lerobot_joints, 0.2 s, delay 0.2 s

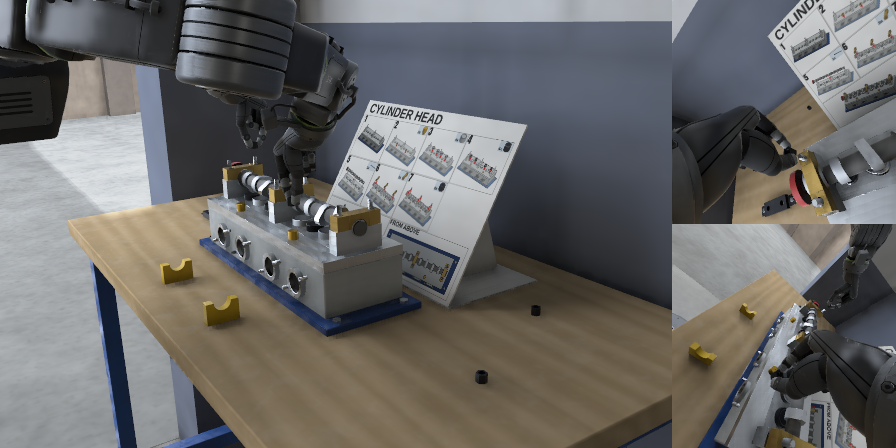R joints 77 69 -93 118 105 -51 -47, 404 -191 183, 0 0 -100, 8 100 0, 2, tips 13 30 104, 13 50 105, 6 38 53, -8 36 47, -18 35 43. L joints 95 46 -110 121 46 -74 95, 504 155 202, -1 0 -100, -99 -16 1, 2, tips 13 -29 104, 13 -50 105, 5 -37 53, -8 -35 47, -18 -34 43. Torso joints 831. Base. Camera -41 -1058 442, 49 82 -30, 85 -52 -3
{"right_j1.pos": 77.3, "right_j2.pos": 69.4, "right_j3.pos": -92.8, "right_j4.pos": 118.4, "right_j5.pos": 105.3, "right_j6.pos": -51.1, "right_j7.pos": -46.8, "right_grip.pos": 2, "right_thumb_x.pos": 12.9, "right_thumb_y.pos": 29.5, "right_thumb_z.pos": 104.3, "right_index_x.pos": 13.1, "right_index_y.pos": 50.1, "right_index_z.pos": 105.3, "right_middle_x.pos": 5.7, "right_middle_y.pos": 37.6, "right_middle_z.pos": 53.1, "right_ring_x.pos": -8.2, "right_ring_y.pos": 35.8, "right_ring_z.pos": 47.3, "right_little_x.pos": -18.3, "right_little_y.pos": 34.7, "right_little_z.pos": 43.2, "left_j1.pos": 95.2, "left_j2.pos": 46.4, "left_j3.pos": -110.0, "left_j4.pos": 120.7, "left_j5.pos": 46.3, "left_j6.pos": -73.9, "left_j7.pos": 94.6, "left_grip.pos": 2, "left_thumb_x.pos": 12.5, "left_thumb_y.pos": -29.1, "left_thumb_z.pos": 104.3, "left_index_x.pos": 13.2, "left_index_y.pos": -49.8, "left_index_z.pos": 105.0, "left_middle_x.pos": 5.0, "left_middle_y.pos": -37.4, "left_middle_z.pos": 53.1, "left_ring_x.pos": -8.3, "left_ring_y.pos": -34.8, "left_ring_z.pos": 47.5, "left_little_x.pos": -18.0, "left_little_y.pos": -34.5, "left_little_z.pos": 43.2, "t1.pos": 831.4, "forward.pos": 0.0, "left.pos": 0.0, "turn_left.pos": 0.0}

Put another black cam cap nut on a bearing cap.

{"right_j1.pos": 81.2, "right_j2.pos": 51.6, "right_j3.pos": -91.9, "right_j4.pos": 113.6, "right_j5.pos": 101.2, "right_j6.pos": -51.9, "right_j7.pos": -34.0, "right_grip.pos": 0, "right_thumb_x.pos": 13.8, "right_thumb_y.pos": 41.2, "right_thumb_z.pos": 100.2, "right_index_x.pos": 15.1, "right_index_y.pos": 38.5, "right_index_z.pos": 101.0, "right_middle_x.pos": 5.7, "right_middle_y.pos": 37.7, "right_middle_z.pos": 53.1, "right_ring_x.pos": -8.2, "right_ring_y.pos": 36.0, "right_ring_z.pos": 47.0, "right_little_x.pos": -18.1, "right_little_y.pos": 34.7, "right_little_z.pos": 43.2, "left_j1.pos": 96.3, "left_j2.pos": 45.5, "left_j3.pos": -111.8, "left_j4.pos": 120.4, "left_j5.pos": 46.3, "left_j6.pos": -73.0, "left_j7.pos": 95.8, "left_grip.pos": 0, "left_thumb_x.pos": 13.7, "left_thumb_y.pos": -40.2, "left_thumb_z.pos": 100.8, "left_index_x.pos": 15.0, "left_index_y.pos": -39.7, "left_index_z.pos": 101.7, "left_middle_x.pos": 5.0, "left_middle_y.pos": -37.4, "left_middle_z.pos": 52.9, "left_ring_x.pos": -8.9, "left_ring_y.pos": -35.3, "left_ring_z.pos": 47.0, "left_little_x.pos": -17.8, "left_little_y.pos": -34.8, "left_little_z.pos": 42.8, "t1.pos": 832.2, "forward.pos": 0.1, "left.pos": 0.1, "turn_left.pos": 0.0}
